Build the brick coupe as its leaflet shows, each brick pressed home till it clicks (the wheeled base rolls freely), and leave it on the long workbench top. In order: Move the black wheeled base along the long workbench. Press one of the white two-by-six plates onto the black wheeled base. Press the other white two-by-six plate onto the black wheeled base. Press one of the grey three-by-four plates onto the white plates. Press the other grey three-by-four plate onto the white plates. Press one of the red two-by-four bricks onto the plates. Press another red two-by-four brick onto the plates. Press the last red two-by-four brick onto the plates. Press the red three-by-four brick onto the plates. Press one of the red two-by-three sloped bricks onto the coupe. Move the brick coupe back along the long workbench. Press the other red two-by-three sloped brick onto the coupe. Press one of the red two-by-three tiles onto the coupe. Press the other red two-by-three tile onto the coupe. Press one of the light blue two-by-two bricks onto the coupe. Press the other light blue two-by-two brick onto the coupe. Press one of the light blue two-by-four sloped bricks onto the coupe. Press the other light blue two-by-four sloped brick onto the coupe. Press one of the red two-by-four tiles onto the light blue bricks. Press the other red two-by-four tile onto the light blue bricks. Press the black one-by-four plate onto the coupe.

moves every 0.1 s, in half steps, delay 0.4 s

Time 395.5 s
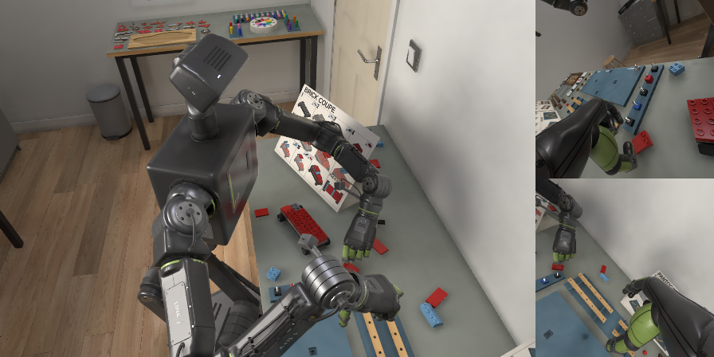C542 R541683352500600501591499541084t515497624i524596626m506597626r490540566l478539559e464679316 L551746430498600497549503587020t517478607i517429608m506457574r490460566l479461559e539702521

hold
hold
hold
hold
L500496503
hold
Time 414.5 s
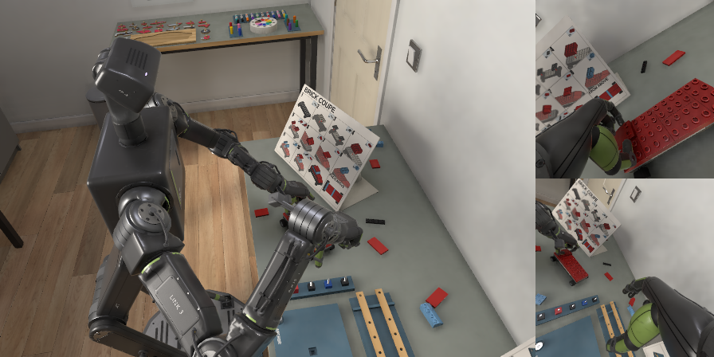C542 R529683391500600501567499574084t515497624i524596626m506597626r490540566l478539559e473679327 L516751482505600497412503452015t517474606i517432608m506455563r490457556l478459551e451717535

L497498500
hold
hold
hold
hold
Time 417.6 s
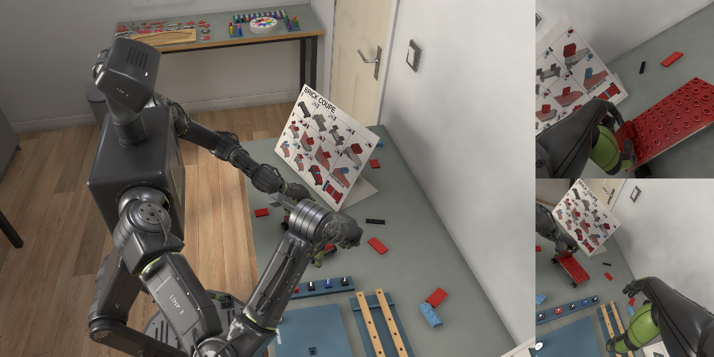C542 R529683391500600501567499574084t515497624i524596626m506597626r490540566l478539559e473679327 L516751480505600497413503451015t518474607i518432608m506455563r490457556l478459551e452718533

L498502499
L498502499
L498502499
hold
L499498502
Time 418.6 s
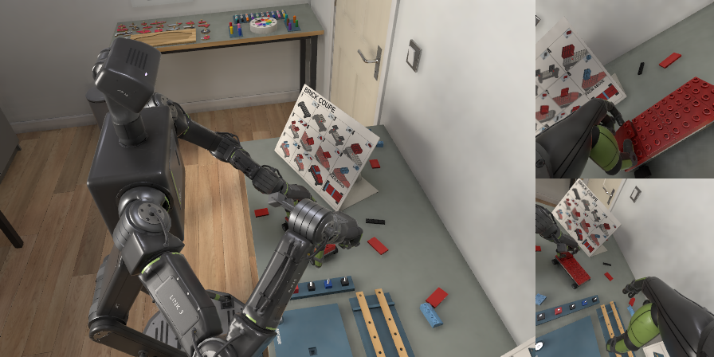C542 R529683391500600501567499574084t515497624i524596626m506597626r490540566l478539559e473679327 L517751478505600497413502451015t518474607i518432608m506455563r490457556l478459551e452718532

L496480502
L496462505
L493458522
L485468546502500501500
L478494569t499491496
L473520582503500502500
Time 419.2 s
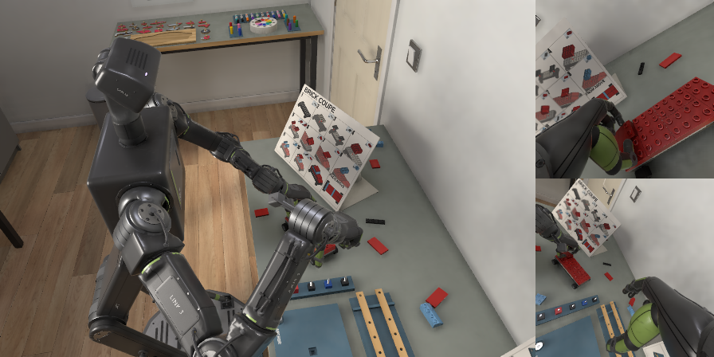C542 R529683391500600501567500574084t515497624i524596626m506597626r490540566l478539559e473679327 L517750479505600497413503451015t518474607i518433608m506455563r490457556l478459551e453718532

L472530587e444478568
L474530583503500500500e443472565
L476530577503500500500e446472555
L478530566503500502500
L486532542
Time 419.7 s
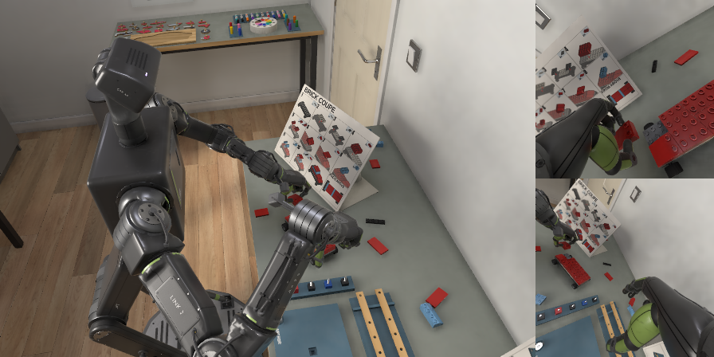C542 R529683391500600501567499574084t515497624i524596626m506597626r490540566l478539559e473679327 L513746492503600499413502451015t518474607i518432608m506455563r490457556l478459551e446715543

L494530518
L496518505
hold
hold
hold
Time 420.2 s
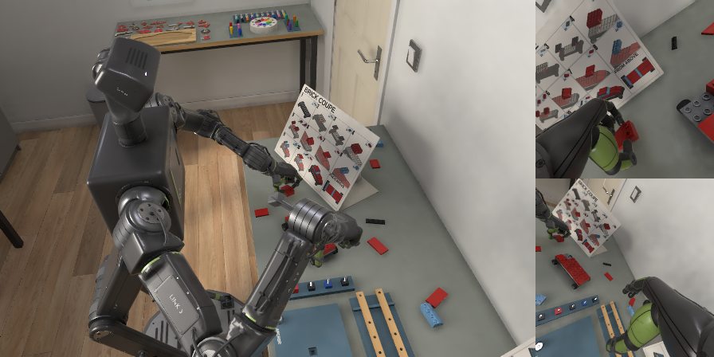C542 R529683391500600501567499574084t515497624i524596626m506597626r490540566l478539559e473679327 L507755511502600501413502451015t517474607i518432608m506455563r490457556l478459551e433708556

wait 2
L500502500
L500506500
L498510499
L498510499
L497508500
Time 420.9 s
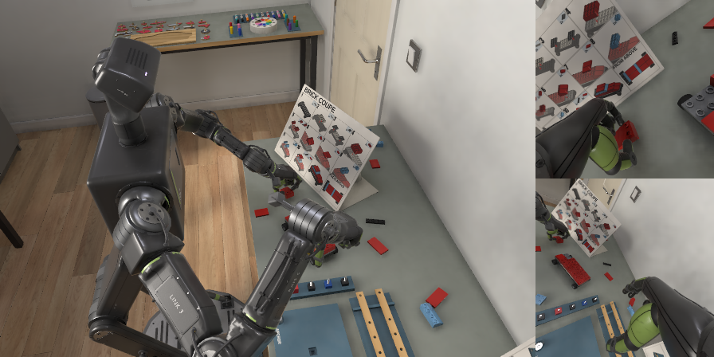C542 R529683391500600501567500574084t515497624i524596626m506597626r490540566l478539559e473679327 L507757511502600501413503451015t517474607i518432608m506455563r490457556l478459551e432709556

L497508500
L497508500
L497506500
L499504502
L499504502
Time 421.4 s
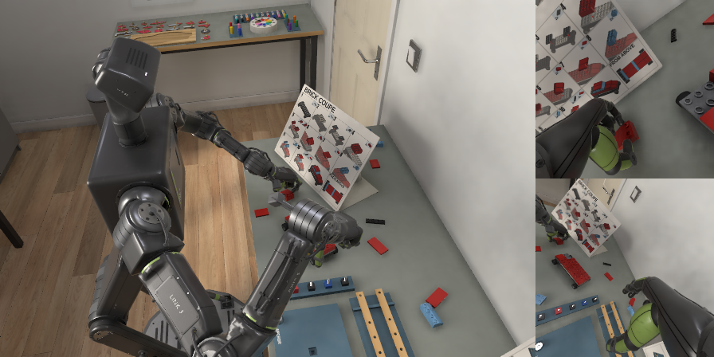C542 R529683391500600501567500574084t515497624i524596626m506597626r490540566l478539559e473679327 L507760511502600501413502451015t517474607i518432608m506455563r490457556l478459551e432710555

L499504502
L497506500
L497498500
hold
hold
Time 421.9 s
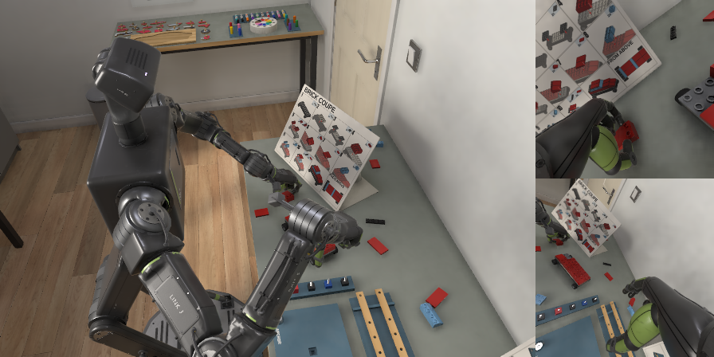C542 R529683391500600501567500574084t515497624i524596626m506597626r490540566l478539559e473679327 L507762511502600501413503451015t517474607i518432608m506455563r490457556l478459551e431710555

hold
hold
hold
Lt501493498i501509497
Lt500497499i500503499
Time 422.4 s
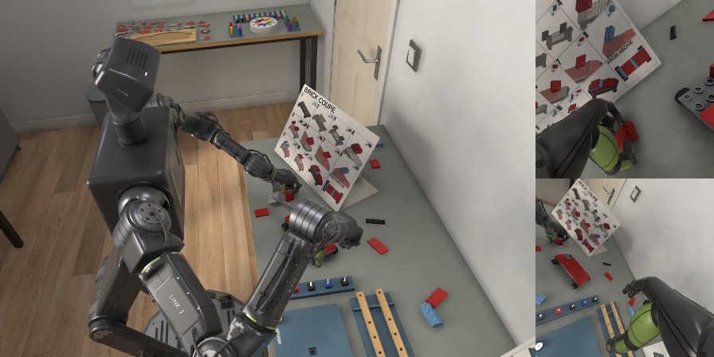C542 R529683391500600501567500574084t515497624i524596626m506597626r490540566l478539559e473679327 L507762511502600501413502451015t517474606i518432608m506455563r490457556l478459551e431710555

Lt500501500i500499500
Lt500503500i500497500
Lt500504501i500496500
Lt500503500
Lt500501500m500501503r500502502l500501501
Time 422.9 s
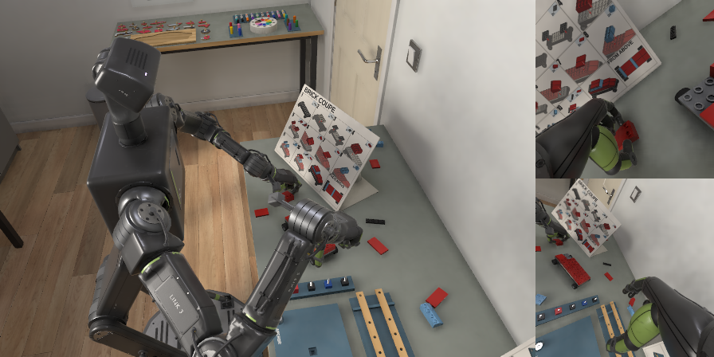C542 R529683391500600501567499574084t515497624i524596626m506597626r490540566l478539559e473679327 L507762511502600501413502451016t517474607i517432608m506455563r490457556l478459551e431710555

L498496499i500500499m500501507r500503504l501503503
Lm500502507r500502506l501502505
Lt499500500m500500506
L499496502m500500504l500500502
L499480502m500499503r500500502l500500502
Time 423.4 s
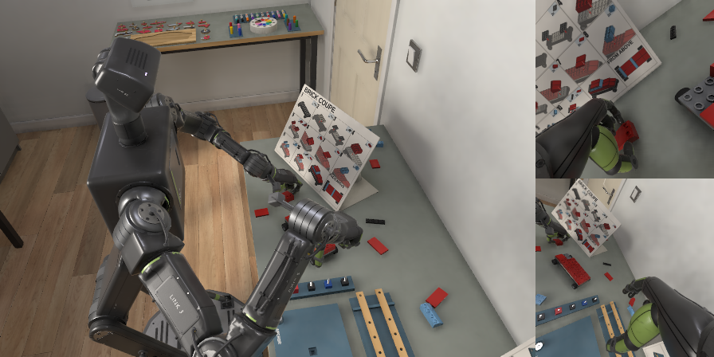C542 R529683391500600501567500574084t515497624i524596626m506597626r490540566l478539559e473679327 L507762511502600501413502451021t517478607i517428608m506456565r490458557l478459552e431710555

L498460503r500500502
L499440502m500500501r500500502l500500502
L500430500r500500502
L498460499r500500502l501500502
L498498499
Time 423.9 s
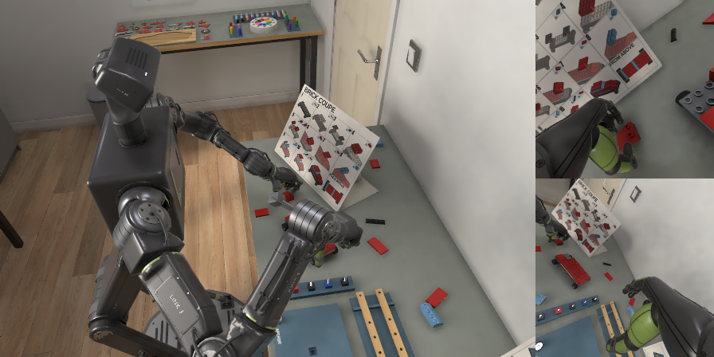C542 R529683391500600501567500574084t515497624i524596626m506597626r490540566l478539559e473679327 L507759511502600501413503451021t517478607i517428608m506457573r490460563l478461557e431710555

L497512500
hold
hold
hold
hold
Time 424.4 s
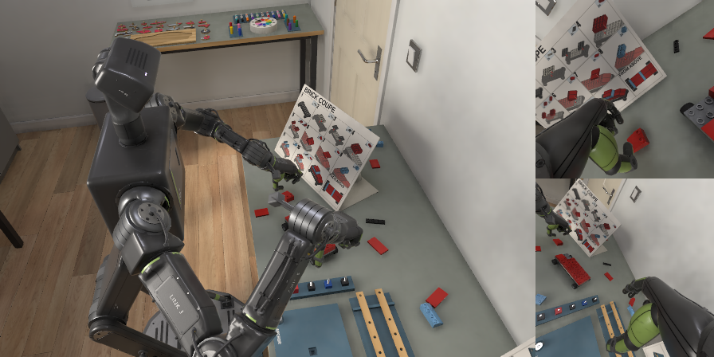C542 R529683391500600501567500574084t515497624i524596626m506597626r490540566l478539559e473679327 L507750511502600501413503451021t516478607i517428608m506457574r490460566l479461560e433708556

L498514499
L498530499500500497500
L498536499
L497538500500502500500
L497532500e497504498
L497524500e498502499
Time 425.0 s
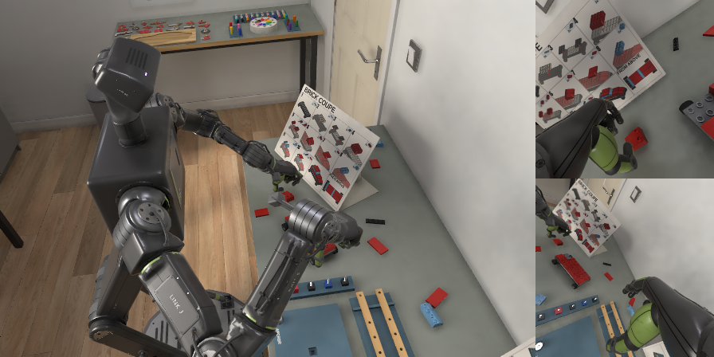C542 R529683391500600501567500574084t515497624i524596626m506597626r490540566l478539559e473679327 L507753511502600501413503451021t516478607i517428608m506457574r490460566l479461560e433708556

L499512502e500502497
Le500502500
L497498500
hold
Lt501495499i500505500
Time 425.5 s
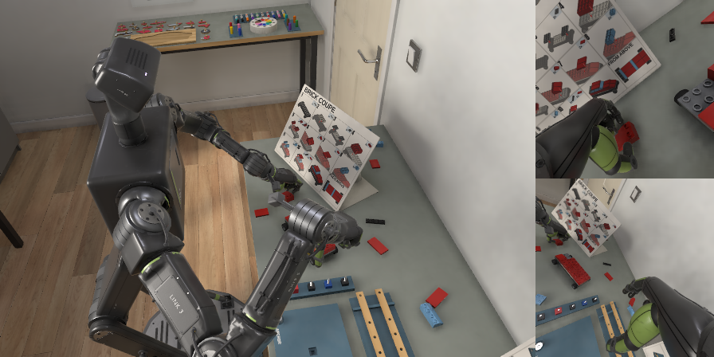C542 R529683391500600501567500574084t515497624i524596626m506597626r490540566l478539559e473679327 L507762511503600501413503451021t516478607i517428608m506457574r490460566l479461560e431710555

hold
Li500505500
Lt500501500i500501500
Lt500497499i501504498m500500498r500500498l500500498
Lt500493498i501507497m500500497r500500497l500500497
Lt500492497i501508496m500500497r500500497l501500497
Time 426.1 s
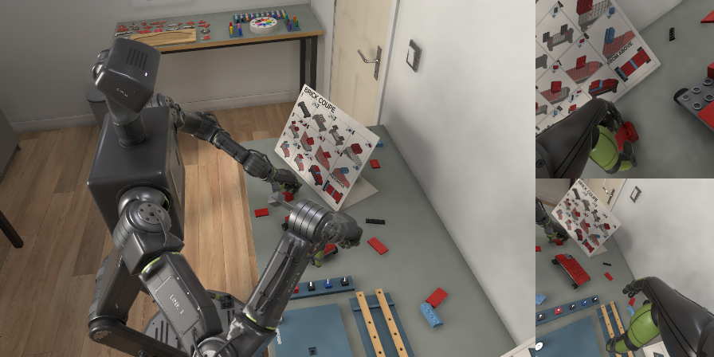C542 R529683391500600501567500574084t515497624i524596626m506597626r490540566l478539559e473679327 L507762511503600501413503451016t517475606i517432608m506457574r490460566l479461560e431711555

Lt501490497i502510497m500500497r500500497l501499497
Lm500500497r500500497
Lm500500497r500500497l500500498
Li501510496m500500497r500500497l500500498
L498496499
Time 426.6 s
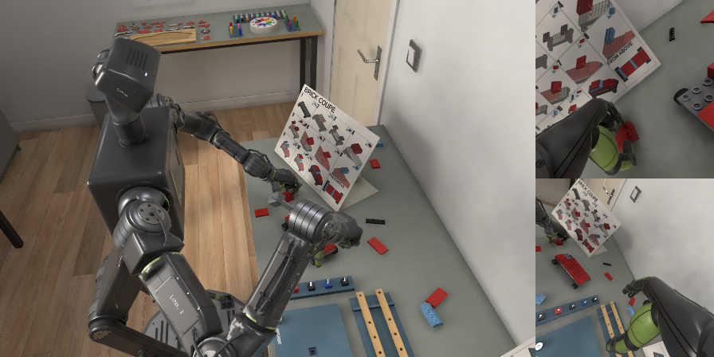C542 R529683391500600501567500574084t515497624i524596626m506597626r490540566l478539559e473679327 L507762511503600501413503451015t517475606i517433607m506457571r490460563l479461557e431710555

L498478499m500500497r500499497l500499498
L500456497
L504438488500498500500
L508426473m500499498r500499499l500499499
L515432451500498500500
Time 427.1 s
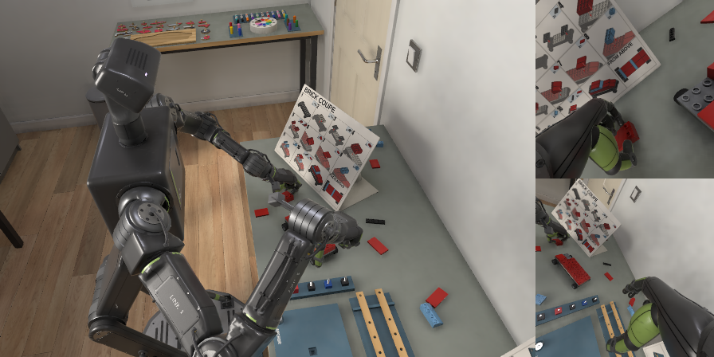C542 R529683391500600501567500574084t515497624i524596626m506597626r490540566l478539559e473679327 L507761511503600501413503452015t517475607i517433608m507457566r490460559l479460553e431710555

L522448431e570514448
L527466418t500490496r499499499l500499499e575518434
L529482412500498500500e571520423
L525496414
L522504421
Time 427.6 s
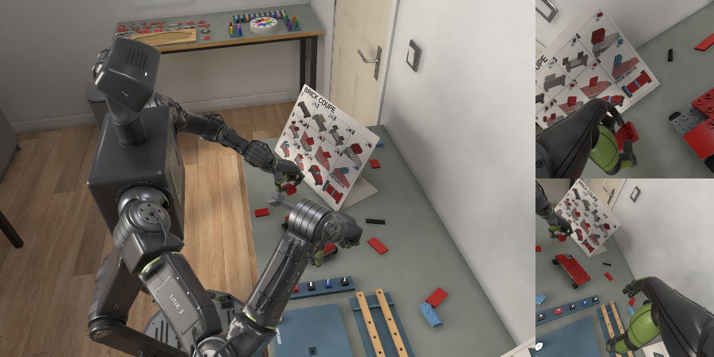C542 R529683391500600501567500574084t515497624i524596626m506597626r490540566l478539559e473679327 L510745503503600501413503450015t517475607i517433608m507456563r490458557l478459551e439711552

L514514448
L507518475
L500514493
hold
hold
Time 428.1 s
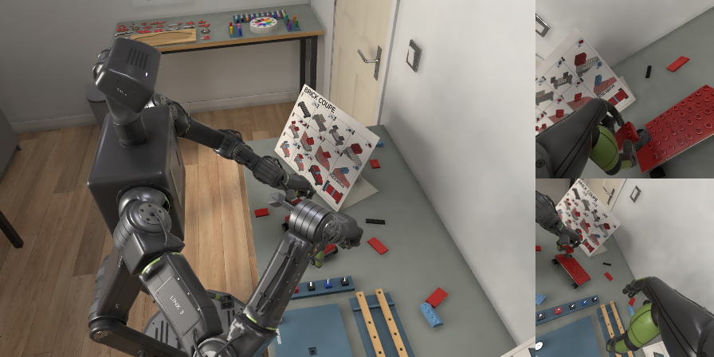C542 R529683391500600501567500574084t515497624i524596626m506597626r490540566l478539559e473679327 L517742480503600501414503449015t517475607i517433608m507456563r490457556l478458551e456716532

hold
hold
L498500503495500496500
L495504504493500492500
L495510504
L496516502
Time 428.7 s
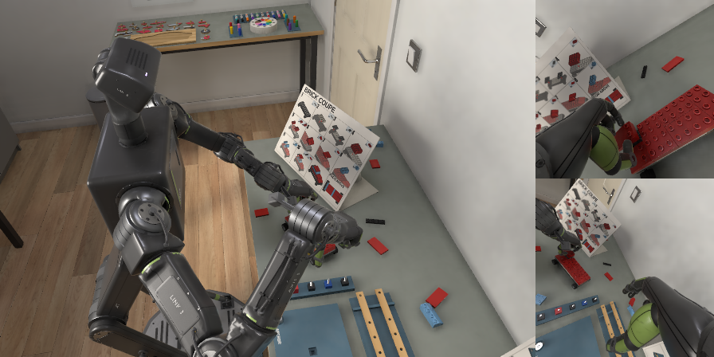C542 R529683391500600501567499574084t515497624i524596626m506597626r490540566l478539559e473679327 L518745478503600501414503449015t517475607i517433608m507456563r490457556l478458551e456717529

L499518502
L499514502498500499500
L498508503
hold
hold
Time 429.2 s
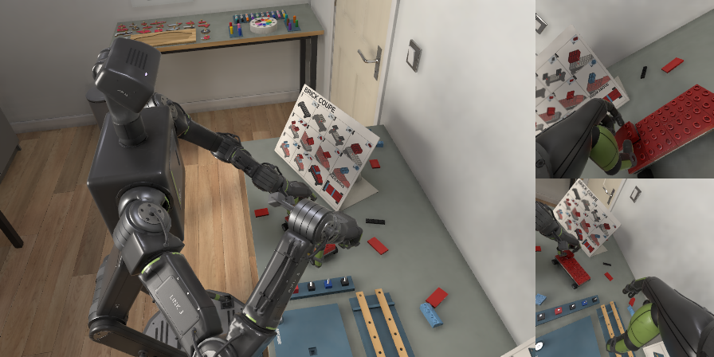C542 R529683391500600501567499574084t515497624i524596626m506597626r490540566l478539559e473679327 L518747478506600498414504449015t517475607i517433608m507456563r490457556l478458551e454718530

hold
hold
L498498499497500500500
L498496499493502500500
L498498499
L498500499497500500500
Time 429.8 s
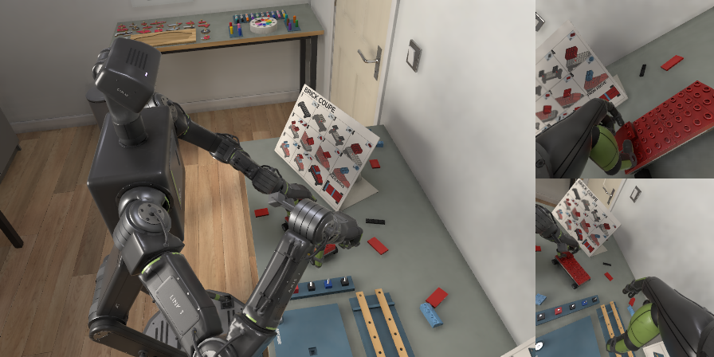C542 R529683391500600501567499574084t515497624i524596626m506597626r490540566l478539559e473679327 L518750478507600498414504449015t517475607i517433608m507456563r490457556l478458551e452719531

hold
L498500499
L498500499
L498502499
hold
